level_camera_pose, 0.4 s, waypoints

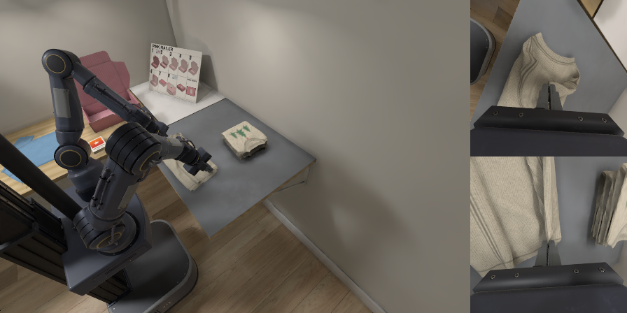R -169 754 644, 36 89 28, 70 -45 55, 3. L -387 734 814, 18 91 38, 42 -42 81, 3. Base. Camera 1582, -5 73 69, 100 7 0
R458689411536589528570455555003 L403684454518591538542458581003 B500500500

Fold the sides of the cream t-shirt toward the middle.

R457690410537588530570453554005 L402687453518590539537457582000
